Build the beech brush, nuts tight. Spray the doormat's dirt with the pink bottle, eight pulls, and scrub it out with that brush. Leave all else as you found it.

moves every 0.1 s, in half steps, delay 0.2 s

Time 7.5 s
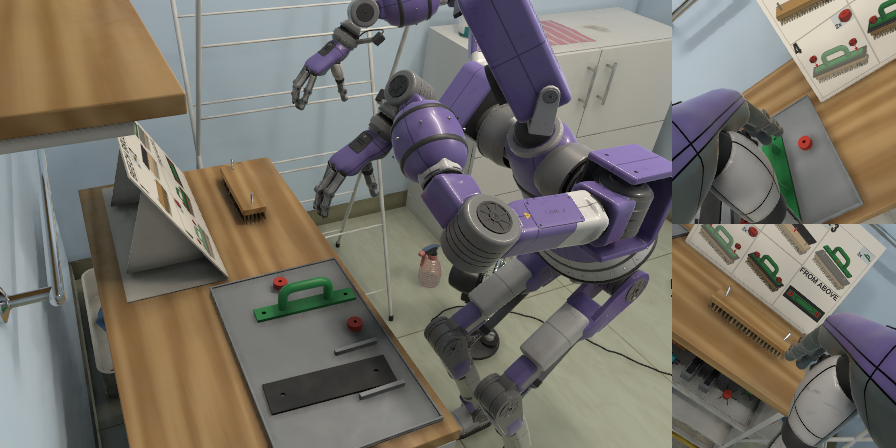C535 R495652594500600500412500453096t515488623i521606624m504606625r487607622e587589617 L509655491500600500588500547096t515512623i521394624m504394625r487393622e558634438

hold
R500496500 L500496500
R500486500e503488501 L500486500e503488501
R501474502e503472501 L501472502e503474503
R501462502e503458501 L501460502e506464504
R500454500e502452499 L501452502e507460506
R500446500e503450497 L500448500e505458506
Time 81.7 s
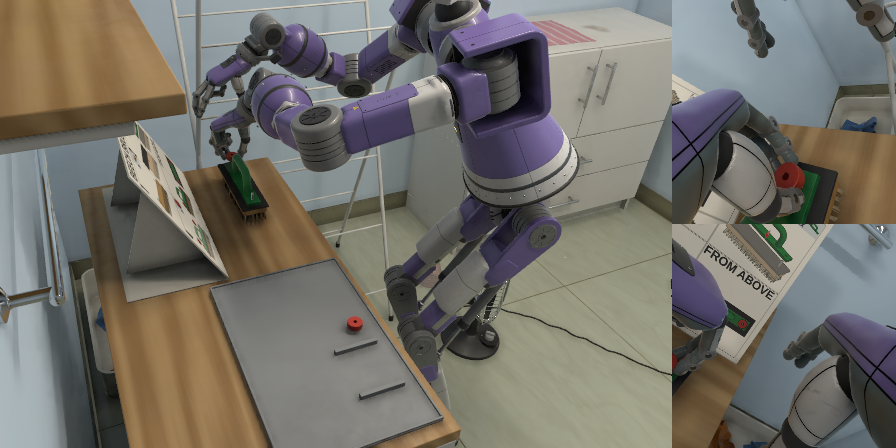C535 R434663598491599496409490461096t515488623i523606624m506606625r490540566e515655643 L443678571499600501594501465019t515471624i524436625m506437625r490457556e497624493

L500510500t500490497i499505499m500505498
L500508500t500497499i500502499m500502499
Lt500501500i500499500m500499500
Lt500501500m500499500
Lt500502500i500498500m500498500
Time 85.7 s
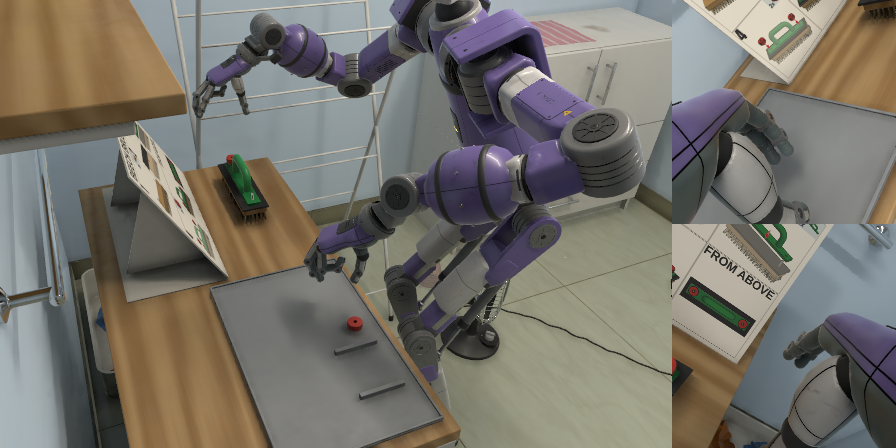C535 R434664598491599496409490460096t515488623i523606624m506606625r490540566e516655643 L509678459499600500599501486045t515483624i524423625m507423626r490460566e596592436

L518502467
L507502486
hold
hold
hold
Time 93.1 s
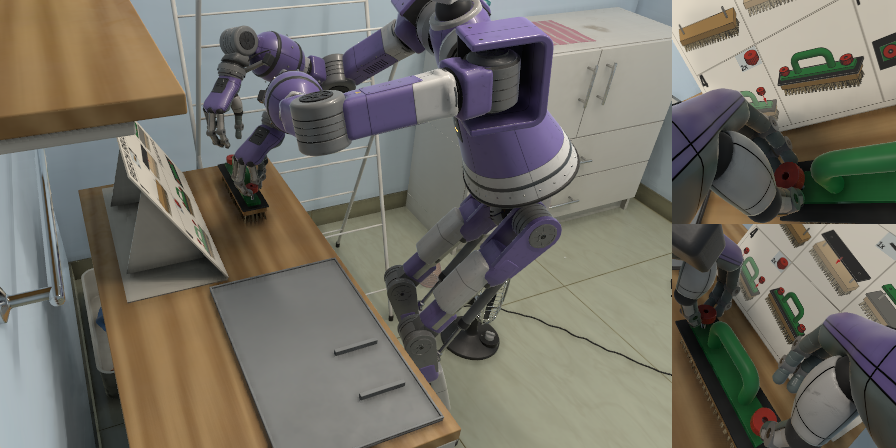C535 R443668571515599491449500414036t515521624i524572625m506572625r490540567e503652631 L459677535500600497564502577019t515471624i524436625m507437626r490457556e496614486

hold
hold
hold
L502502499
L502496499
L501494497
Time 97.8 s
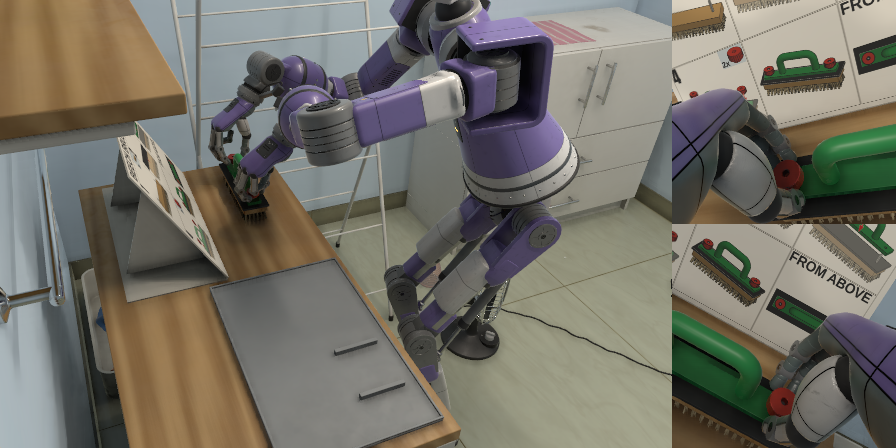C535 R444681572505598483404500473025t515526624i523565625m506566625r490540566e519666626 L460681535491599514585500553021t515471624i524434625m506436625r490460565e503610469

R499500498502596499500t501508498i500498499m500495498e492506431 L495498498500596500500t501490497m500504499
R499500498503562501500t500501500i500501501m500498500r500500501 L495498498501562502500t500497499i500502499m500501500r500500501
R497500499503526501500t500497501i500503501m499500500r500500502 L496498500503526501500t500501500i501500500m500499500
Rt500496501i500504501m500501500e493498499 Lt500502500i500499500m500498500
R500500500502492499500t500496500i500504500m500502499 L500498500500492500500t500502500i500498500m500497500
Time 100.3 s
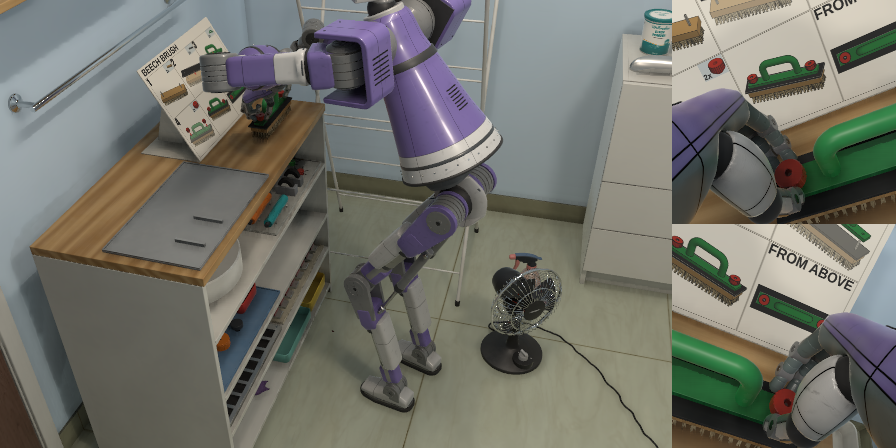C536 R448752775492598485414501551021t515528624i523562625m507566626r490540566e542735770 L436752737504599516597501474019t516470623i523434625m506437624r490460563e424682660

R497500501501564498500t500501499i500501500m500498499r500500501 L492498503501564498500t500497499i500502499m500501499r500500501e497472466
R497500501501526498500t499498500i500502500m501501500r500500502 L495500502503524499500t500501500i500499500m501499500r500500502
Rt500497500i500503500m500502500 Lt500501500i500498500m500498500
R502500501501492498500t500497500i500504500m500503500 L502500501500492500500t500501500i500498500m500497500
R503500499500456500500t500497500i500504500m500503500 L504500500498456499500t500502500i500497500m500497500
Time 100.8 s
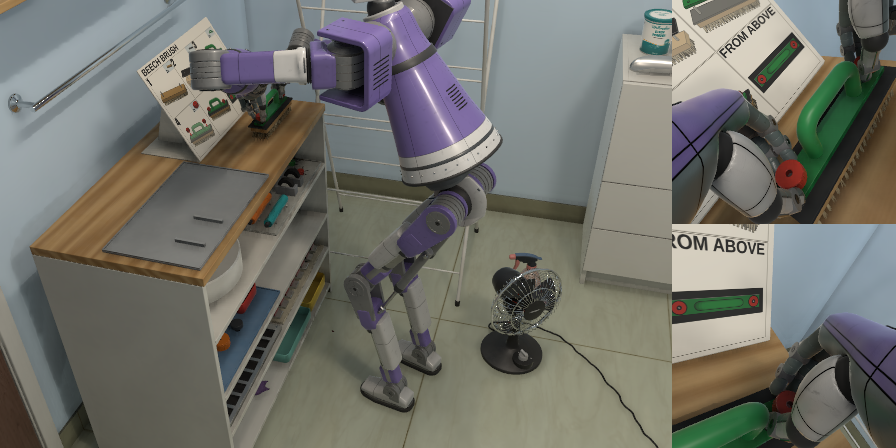C536 R447752776483598493463500593019t515529624i523560624m506566625r490540564e531739757 L435752737514599511561500420021t516471624i524433625m506437624r490460562e422674646

R503502499500418500500t500495500i500508501m500505500 L507500499500418500500t500505500i500495500m500493500e504534545
R502500501500400500500i501508501 L507500499500400500500i500497500r500500502
R501498503500396500500t500497501 L506500501500396500500t499504501i500498500m500495501r500500503e517536588
R498498504497396501500i501503501r500500501 L504502502499396502500t499503501
R498500506497394501500 L503500503499394502500e532540597
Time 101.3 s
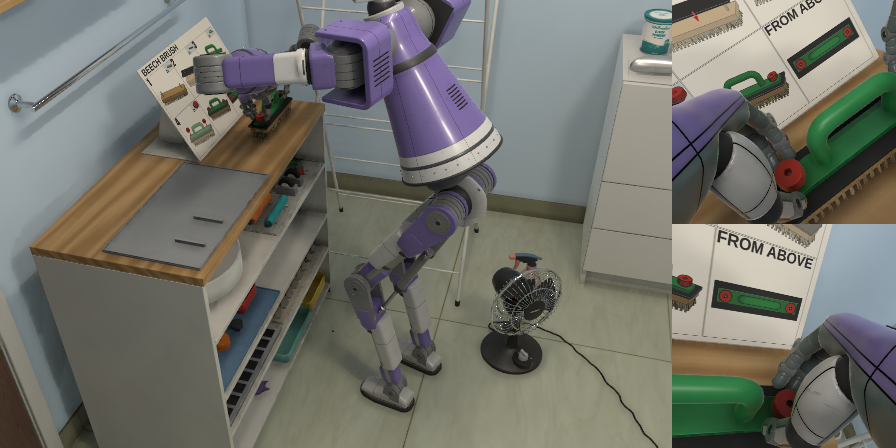C536 R448752775491599487419500559033t515523624i523570625m506572625r490540565e541735770 L436752737507598516594499465032t516476624i524428625m506429625r490460564e424682658

R494498504497394501500i500501500 L501500503499392502500
R490498502499404502500t500504500i500497500m500497500 L498500499497402501500t500496500i500503500m500503500e538536573
R491496500498440504500t500506500i500495500m500495500 L499500497497438501500t500493500i500505500m500505500
Rt500501500m500495500 Li500505500m500505500
Ri500495500m500495500 L501500498500498500500t500497500i500505500m500505500
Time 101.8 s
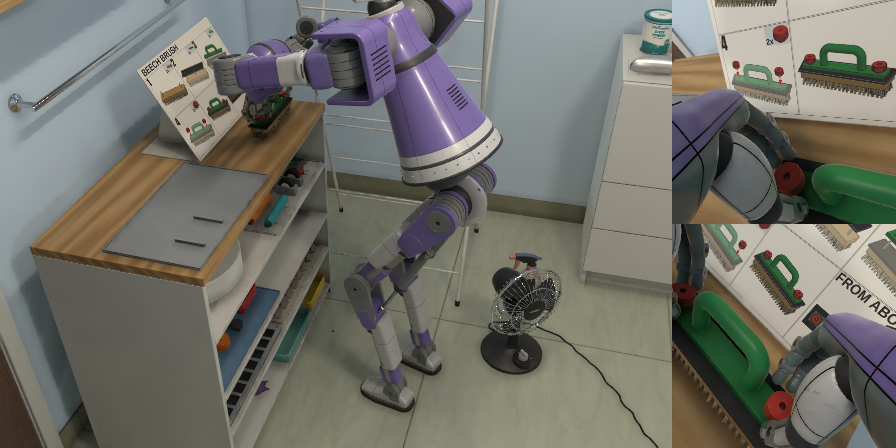C536 R447752776504599484402501480035t515522625i524571625m506572625r490540566e538725780 L436752737492598516589500546034t515478625i524428625m506428625r490459566e431691676

R503500499500508500500i500495500m500495500 L500500500500510500500t500501500i500505500m500505500
R504500500499544497500t500503500i500499500m500499500e525522487 L500500500500544500500t500496499i500501500m500501500
R509500500499580497500t500509498i499498499m500498499r500500499 L502500501500580500500t500491498i500502499m500502499r500500499
R508500497500598500500t501514497i499496498m500496498r500500497 L502500496500598500500t500486496i499504498m500503498r500500497e465460426
R504500495502602501500t501515496i499494498m499494497 L500500496500602500500t500486496i499507498m500505497
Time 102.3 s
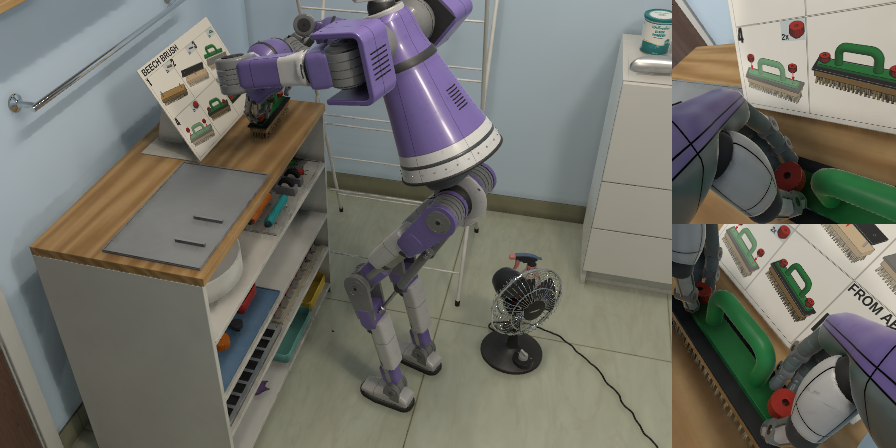C536 R447752776504598483402500482026t515523625i524564626m507565626r490540566e538725780 L435752738492598516590500544023t516474625i524435626m506436625r490459566e431690676

R500500496502602501500t501512497m499493497r500500497 L497498497500602500500t500489497r500500497e472458409
R499500497502602501500m499492497r500500497 L496498498501602498500t500489497i499510497m499505498r500500497
R499498497500602500500t502511497 L495498502501602498500e486460417
R498498499500596500500r500500497 L492498503501598498500r500500497
R498498499503560499500i499496499m500492497r500500497 L492498503503560499500r500499497
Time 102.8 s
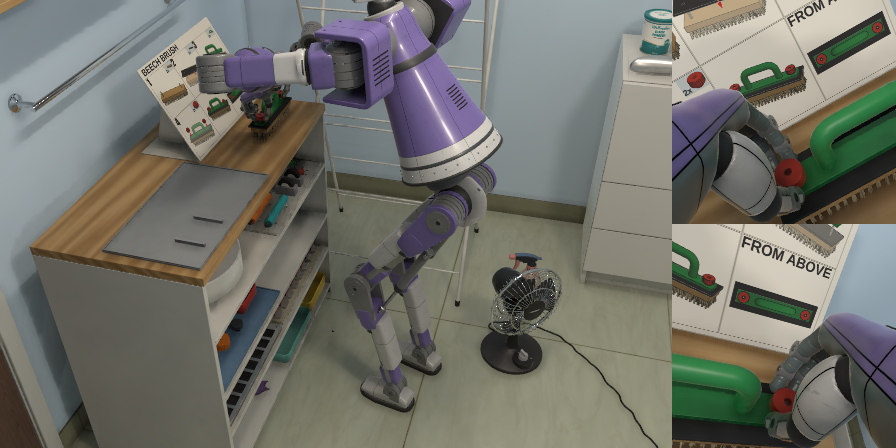C536 R447752776487598488432500574019t514530624i523561624m506566625r490540562e537738764 L436752737509599514585500448019t516469624i524434625m506437624r490459561e423678651

L497498503503524499500
R500500500501504498500t502509498i500497500m500493498r500501497 L501498503
Rt501507499i500499500 Lt501488497m501503500r500499498
hold
Rr500501499
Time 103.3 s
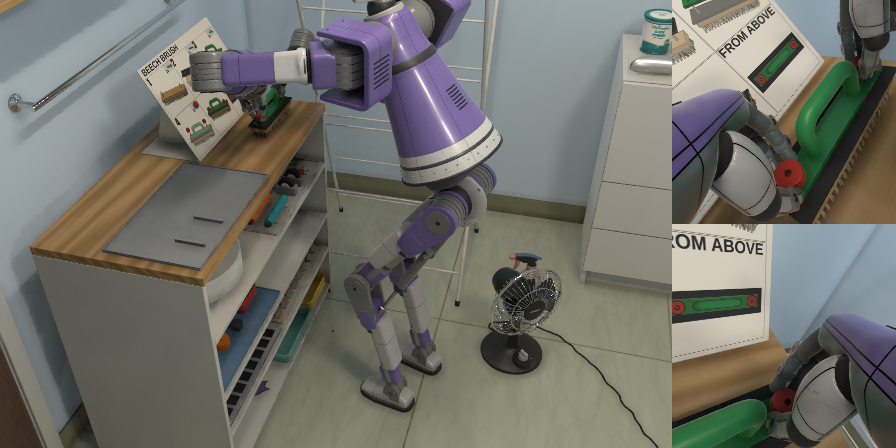C536 R447752776484598494463500593019t515530624i523561624m506566625r490541558e532739759 L435752738514598510561500421018t515470624i524434625m506437624r490458558e422675646

Ri500498499 Lt502490497i499507498m500502499r500499499
Lt502492498i499506499m500501499
R502500501500502500500t501504499i500499500m500497499 L502498501500502500500t501496499i499503499
R510500502500504500500t500499500i500500501m500499500 L506498502500504500500t500499500i500501500m500500501r500501501
R513500501500504500500i500501500m500501500r500499500 L506500502500504500500t500501500i500499500m500499501
Rt500498500i500502500m500502500 Lt500501500i500498500m500498500
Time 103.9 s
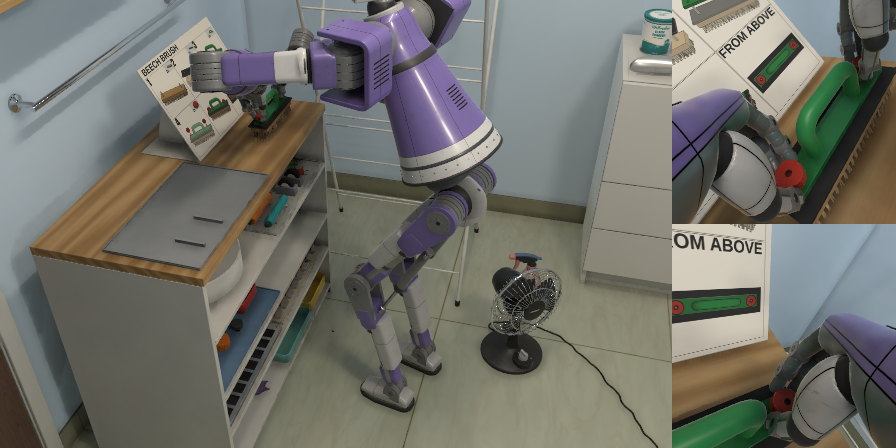C536 R447752776484598494464500593020t514529624i524561625m506566626r490542556e532739759 L435752738514598510560500420020t515471624i524434625m506437624r490457555e422675646

R503502499500478500500t500498500i500503500m500502500 L503500497500478500500t500502500i500498500m500497500e500506509
R503502499500438500500t500497500i500503500m500503500 L506500496500438500500t500502500i500497500m500497500
R504500502500408500500t500494500i500508500m500506499r500499504 L508500497500408500500t500506500i500494500m500493500r500501503e508538558
R502498505500396500500t501495500r500499505 L507500499499396502500r500501505
R500498504500396500500m500502500r500500507 L504500502499396502500r500501505e520538594
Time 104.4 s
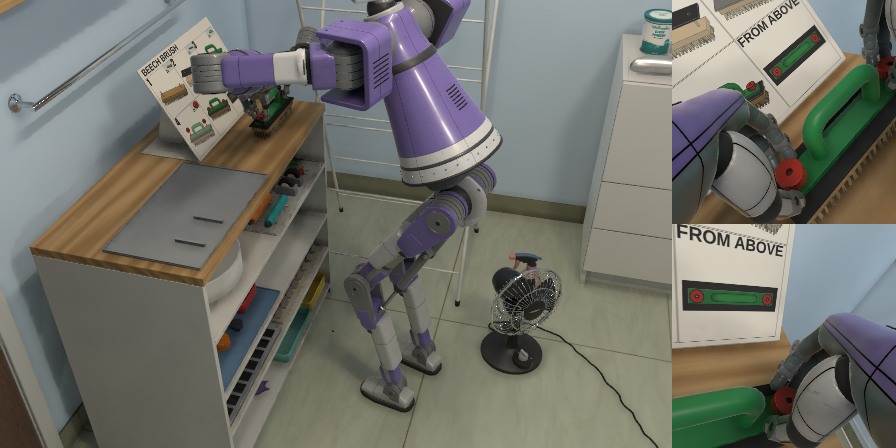C536 R449752775486599490440500580027t514526624i524565625m506570626r490541556e537739762 L436752737511598514579499439026t515473624i524431625m506433625r490458557e422677649

R498498506497396501500i500503500r500500506 L504502502499394502500t500502500i500501500r500501506
R496498505497394501500 L501502503499392502500e536542594
R492498503497396501500 L499502502497396501500r500500503
R491498500499420502500t500505500i500495500m500494500r500500501 L500500500497420501500t500495500i500505500m500505500r500500502
R493498501499460502500i500490500r500500501 Lm500510500
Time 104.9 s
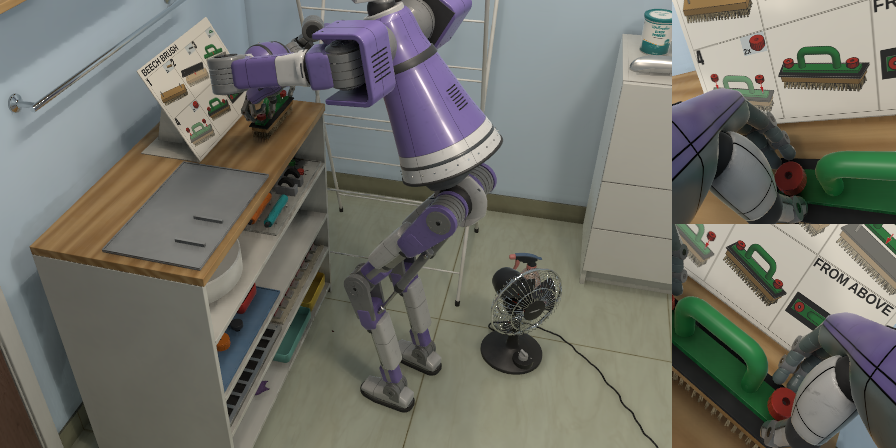C536 R449752776501599483400501499036t515522624i524572625m506573626r490540565e544728779 L436752738495598517596500528035t515478624i524428625m506428625r490460565e428688670

R500498500 Lt500495500i500505500m500504500
Rt500498500i500496500m500494500 L499500497t500501500i500505500m500504500
R503500499498524499500t500502499i500501500m500499499 L498500499500524500500t500501500i500505500m500502500e489484484
R504502500498564499500t500508499i500499500m500496499r500500499e535530480 L500500500500562500500t500496499i499501500m500502500
R508500497500592500500t501514497i499496499m500495498r500500497 L501500498500592500500t501489498i499502499m500504499r500500498
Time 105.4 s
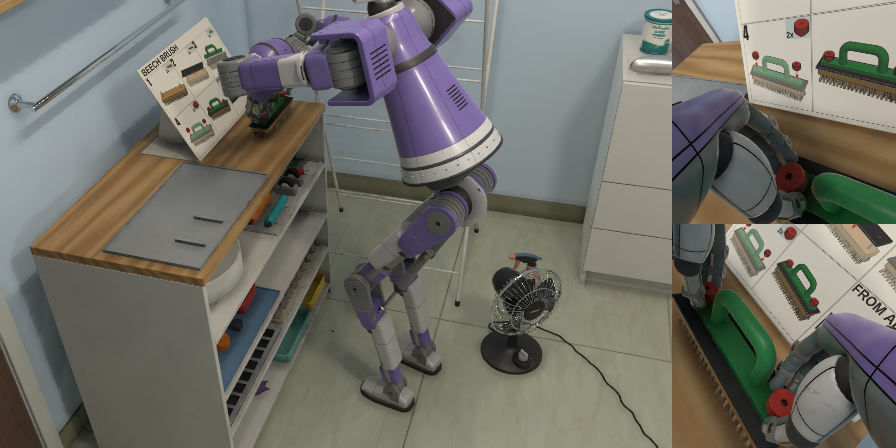C536 R449752776504598483402500478025t515524624i524564625m506565626r490540566e540724782 L436752738491599515588500548024t515475625i524436625m506436625r490460566e432692677

R506500496502600501500t501514497i499494499m500493498 L502500496501600498500t501484496i499505498m500506498r500500497e464458417
R502498496502602501500i499494498m500491497r500500497 L499498497501602498500i499507498
R500500496500604500500i499494498r500500497 L496500498501604498500i499509498m500506498r500500497e475458406
R500500496500604500500t503513497 L496500498500604500500r500500497
R499500497502604501500r500500497 L495498502501602498500e490458428
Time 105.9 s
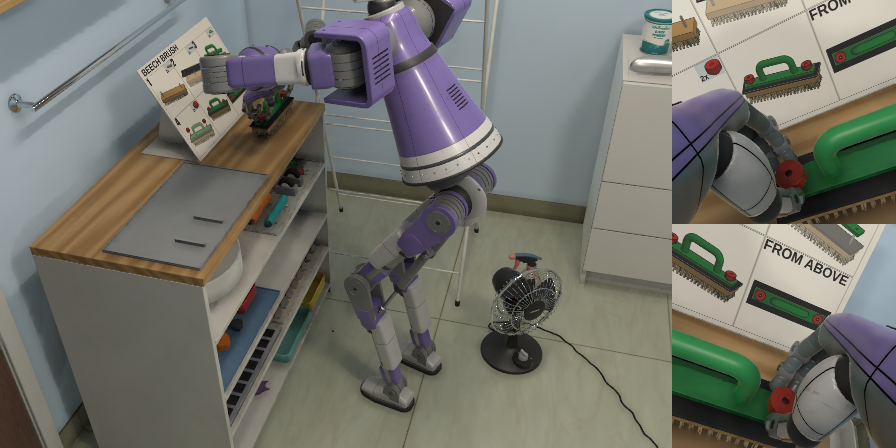C536 R449752776491599485415500553020t514529624i523562625m506565625r490540562e545732774 L437752737505599516596500472019t516470624i524435625m506438625r490460563e425683661

R496498498502582501500t501507499i500498500m500496499r500500499 L494498504501582498500t500494499i499504499m500503499r500500499
R496498500500546500500t499500500i501500500m500501500r500500501 L494498504503546499500t500499500i500499500m500499500r500500502
R497500501501514498500t499499500i500501500m500501500r500500502 Lt500501500
R502500501t500498500i500502500m500501500 Li500498500m500498500
R502500501501476498500t501498500i499502500m500502500 L503500499500474500500t500501500i500498500m500497500
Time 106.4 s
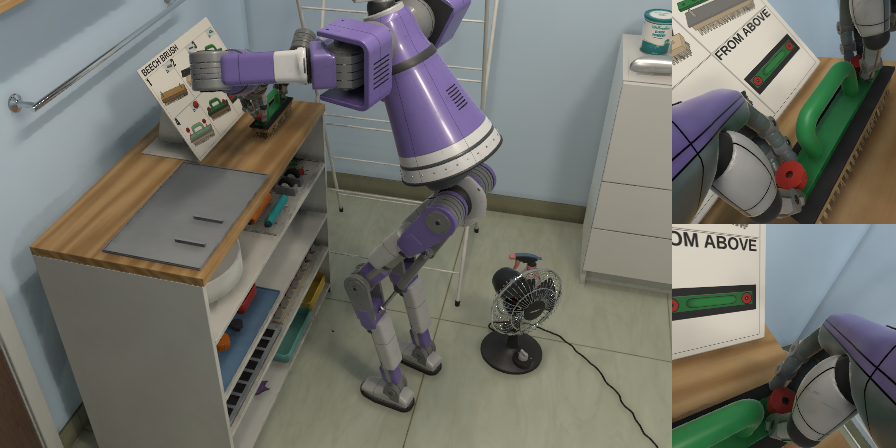C536 R449752776483598493466500594022t513528624i524563625m506566626r490540561e533739760 L436752738514599510558500419020t516472624i524434626m506438625r490460562e422675647

R503500499500436500500t501497500i500503500m500503500 L506500496500436500500t500502500i500497500m500497500e503528529
R503500499500406500500t501495500i500507500m500506500r500500502 L508500497500406500500t500506500i500495500m500492500r500500501
R501500503500396500500r500500503 L506500501500396500500t500505500r500500502e513538582
R498498506499394502500i500505500m500503499r500500503 L504500502500392500500i500497500r500500502
R498498504497396501500r500500502 L503500503499396502500m500498501r500500502e528538597
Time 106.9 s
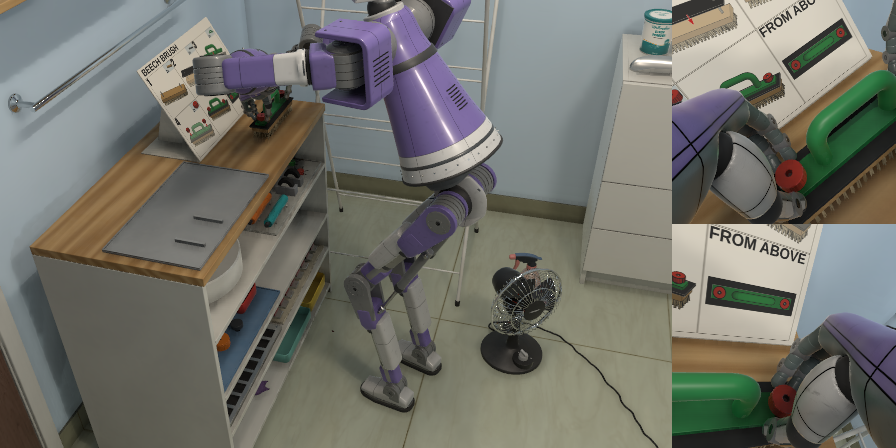C536 R449752776491599487420500560034t514523624i524570625m506572626r490540563e543735771 L437752737507598516593499464032t515477624i524429626m506430625r490460564e423682656

R496498505497394501500r500500502 L504502502499394502500
R492498503497396501500 L499500502499394502500e541542585
R490498502499418502500t501505500i500495500m500495500 L498502499497416501500t500495500i500506500m500505500
R494498499499460502500i500490500m500490500 L500500500497458501500m500506500
Ri500496500 Li500506500m500506500
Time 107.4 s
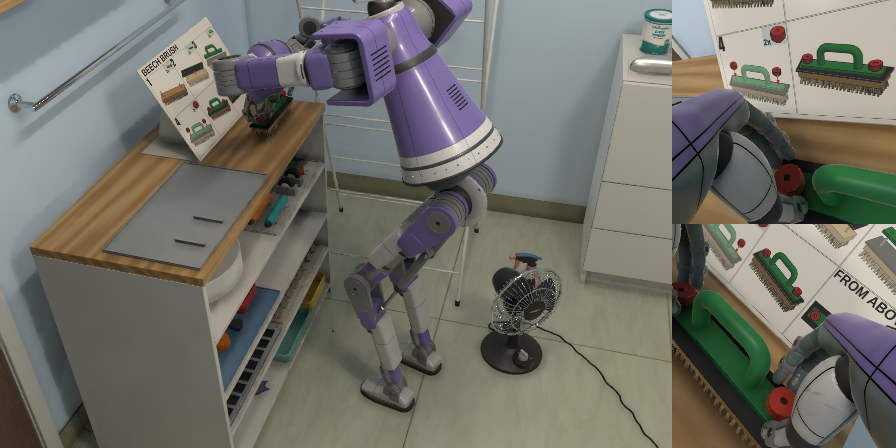C536 R449752776504599484402501482036t514522624i524572625m506573625r490540566e542725782 L436752738493598516590499544035t515478624i524428626m506428626r490460566e430690674

Rt500499500i500495500m500496500 L500498500500502500500t500502500i500506500m500506500
R502500501498524499500t500501500i500499500m500501500 L500500500500526500500t500498499i500502499m500501499
R506500501500564500500t501507498i499497499m500499499r500500499e536530483 L500500500500562500500t500492498i499504498m500503498r500500498e474472458
R509500500500592500500t501513497i499495498m500496498r500500497 L501498498500590500500t501486497i499506498m500505497r500500497
R507500494500600500500t501514496i499494498m500494498 L502498496500600500500t501486497m500506498e465458420
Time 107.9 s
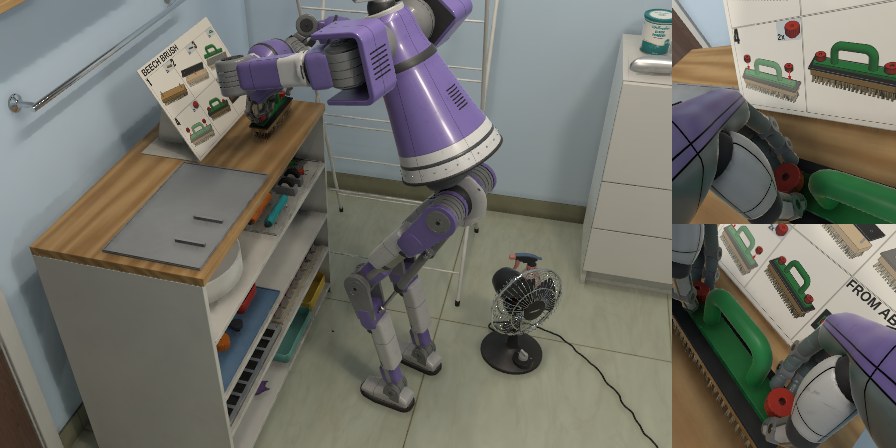C536 R448752776503598483401501485025t515525624i524564625m506565625r490540566e540723782 L436752738493599515591500541023t515474624i524436625m506436625r490460566e432692676

R502500496502602501500t501512497r500500497 L497498497500602500500t500488497i499507498r500500497
R500500496502602501500i499494499m499494498r500500497 L494500498501602498500i499507498m499506498r500500497e475458406
R500500496500602500500t502511498 L494500498501602498500
R498500499500606500500r500500497 L493500501501606498500r500499497e489456425
R497498501503582499500t501506499i500497499m500497499r500500499 L493498501503582499500t500494499i499504499m500503499r500500499
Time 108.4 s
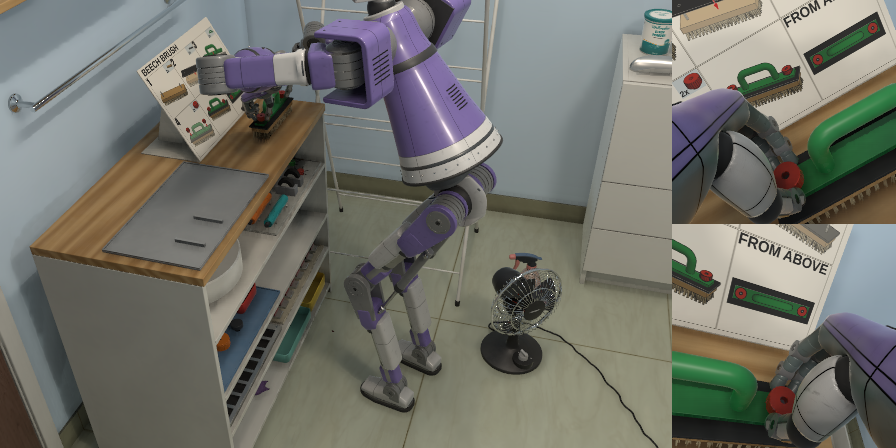C536 R449752776487598488433500574020t514529624i524563625m506564625r490540561e541736768 L436752738509599514585500447019t516471624i524437625m506437624r490460560e423680652

R497498501503542499500t500500499i500500499m501501500r500500501 L495498502503542499500t499500500i499500500m501500500r500500501
R499500502t500500499i500502499m501502500r500500502 Lt500501500i500499500m501499500
Rt500499499i500502500m500502500 L500500500500500500500t500501500i500498500m500498500
R501500498501476498500t500499500i500503500m500503500 L501500498500474500500t500502500i500498500m500497500r500500501
R501500498501436498500t500498500i500503500m500503500 L504500495500436500500t500503500i500497500m500497500e503528529
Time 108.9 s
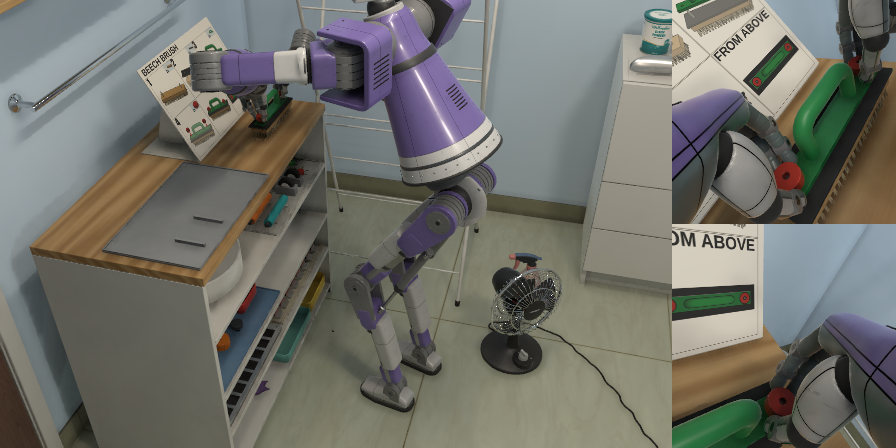C536 R449752776483598494466500594024t514526623i524564624m506565625r490540562e533738761 L436752738514599510559500419023t516473624i524435625m506435625r490459561e422675646

R502502501498406499500t500496500i500506500m500505500r500500502 L508502497500408500500t499505500i500494500m500494500r500500502
R503500503498396499500t501496501i500506501m500505501r500500503 L508500501500398500500i500494500r500500503e513538580
R500498504499396502500r500500503 L506500502500396500500i500496500r500500504e522538595
R498498504499394502500r500500502 L503500503499392502500i500499500
R497500503497394501500 L501502503499394502500m500499500e536544594
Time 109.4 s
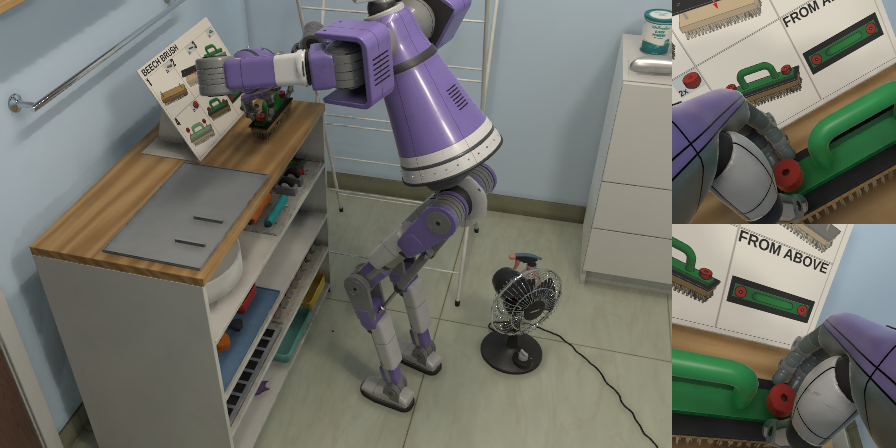C536 R449752776493599485411500545035t514522624i524571625m506572625r490540564e545731775 L437752737504598518598499481034t516478624i524427625m506429625r490460564e425684660

R492498503497394501500r500500501 L499500502499394502500r500500501
R492496503497418501500t500506500i500495500m500494500 L499500502497418501500t499496500i500505500m500505500
R493496501497458501500 L500500500498458499500t499492500i500510500m500510500
Ri500495500m500494500 Lt500498500i500501500m500500501
R501500498499502502500t500504500i500495500m500494500 Lt501493499i500503499m500501499r500500498
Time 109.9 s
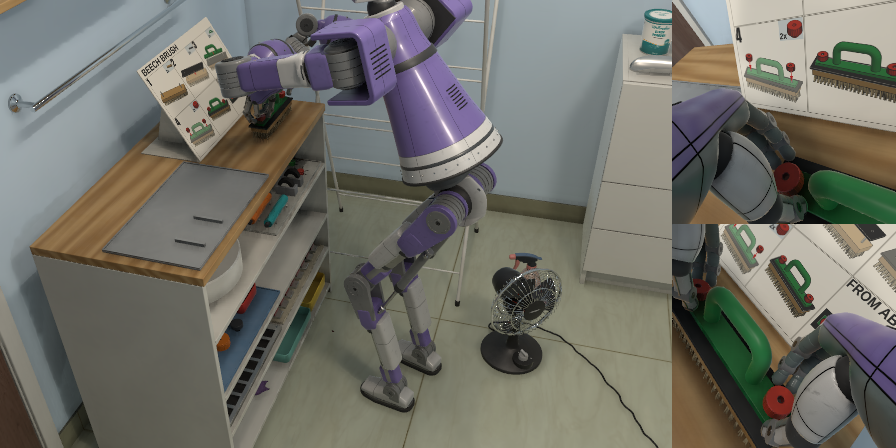C536 R448752776505599484404501474030t515524624i524569626m506570626r490540566e540722783 L436752738491598515586500552031t515476624i524430625m506431625r490460566e432693676

R503500499500526500500t500502499i500499499m500499499 L503500499499524502500t501488497i499503498m500502498r500500497e490484487
R506502501500564500500t501506498i499498499m500498498r500500499e536528483 L502502501500564500500t501486497i499506499m500506498r500500497
R507500499500590500500t502511497i499496499m500496498r500500497 L501500498500592500500i499505499r500500497
R507500494500600500500t502512497i499494499m500495498 L500500496500602500500i500506499m500505499r500500497e463458419
R502500494502602501500i499493498m500494498r500500497 L497500497500602500500t499490497i499507498m500506498
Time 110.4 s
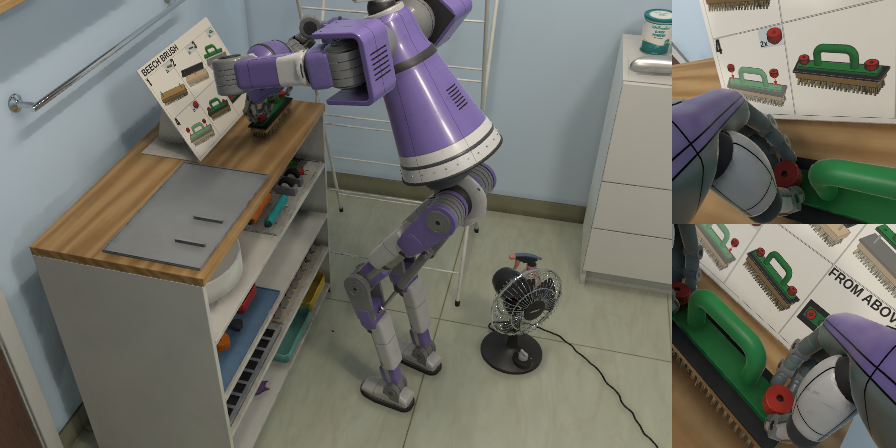C536 R449752776499598483401501511021t514529623i524566625m506564624r490540565e545726780 L436752738497598517599500517020t516469623i523434625m506434624r490460563e428688670

R500500496502604501500t503512497i499492498r500500497 L496500498501602498500i499508498r500500497e477460407
R497498497500604500500 L496500500501604498500m500506499
R496498498500602500500r500500497 L495500502501604498500e490458428
R498500499502580501500i499493498r500501497 L494498504500580500500t500489497i499506499m500505499r500499498
R498498499503542499500 L495498502503540499500
